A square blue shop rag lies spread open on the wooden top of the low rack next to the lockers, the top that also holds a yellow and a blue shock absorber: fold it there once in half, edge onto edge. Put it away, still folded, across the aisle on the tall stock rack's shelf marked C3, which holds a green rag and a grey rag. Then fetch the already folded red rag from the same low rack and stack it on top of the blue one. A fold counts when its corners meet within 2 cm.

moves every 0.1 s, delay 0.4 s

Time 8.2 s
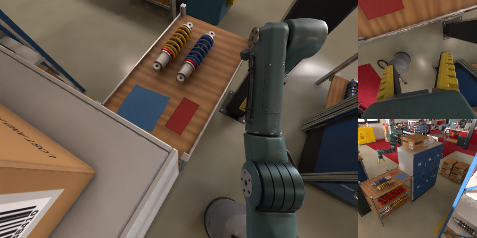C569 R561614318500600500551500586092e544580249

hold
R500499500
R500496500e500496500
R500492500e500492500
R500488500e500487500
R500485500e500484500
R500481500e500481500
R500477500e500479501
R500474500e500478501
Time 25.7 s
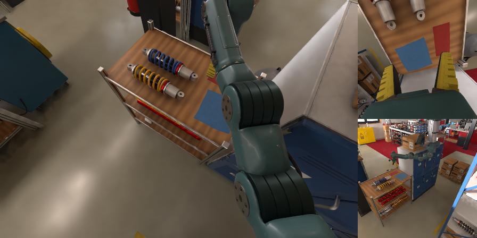C569 R539625358500600500554500584092e534564284

R500509500e500509500
R500509500e500509500
R500509500e500509500
R500509500e500509500
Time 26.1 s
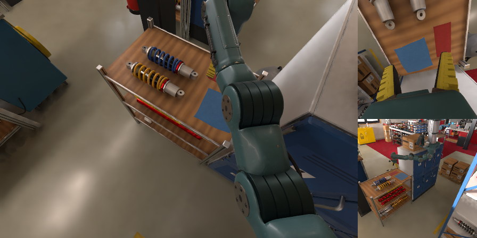C569 R539625358500600500554500584092e534564284

R500507500e500508500
R500508500e500508500
R500508500e500508500
R500509500e500508500
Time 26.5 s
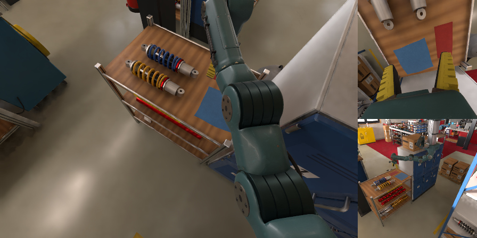C569 R539625358500600500554500584092e534564284

R500507500e500507500
R500506500e500506500
R500506500e500506500
R500506500e500506500
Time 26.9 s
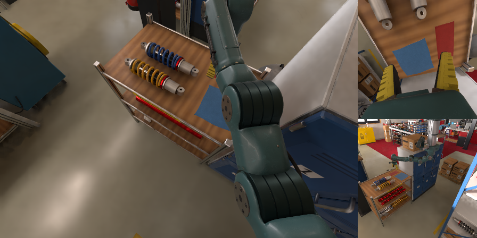C569 R539625358500600500554500584092e534564284

R500505500e500506500
R500506500e500506500
R500506500e500505500
R500505500e500505500
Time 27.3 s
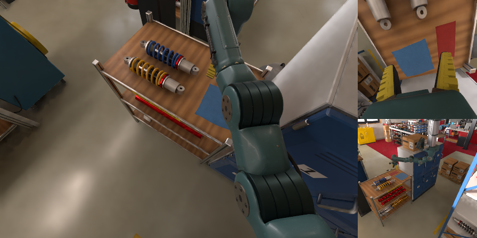C569 R539625358500600500554500584092e534564284

R500506500e500506500
R500506500e500506500
R500505500e500505500
R500505500e500505500
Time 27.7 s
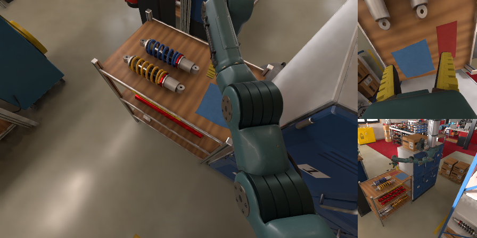C569 R539625358500600500554500584092e534565284

R500504500e500505500
R500505500e500505500
R500505500e500505500
R500505500e500504500
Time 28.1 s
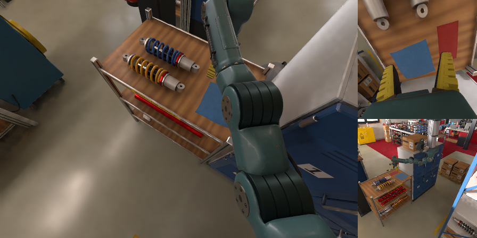C569 R539625358500600500554500584092e534565284

R500503500e500504500
R500504500e500504500
Re500504500
R500504500e500504500
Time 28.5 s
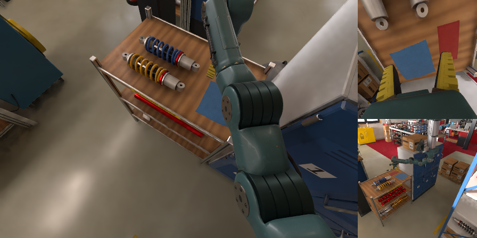C569 R539625358500600500554500584092e534564284

R500504500e500507500
R500504500
hold
hold
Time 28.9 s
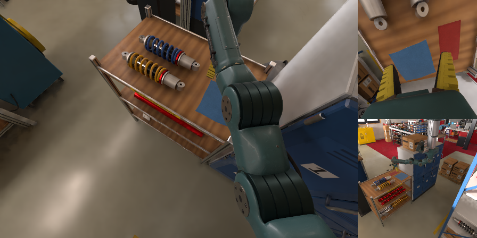C569 R539625358500600500554500584092e534565284

hold
R500501499500500500495e500507499
R503504494500499500500e502517493
R506510488500498500485
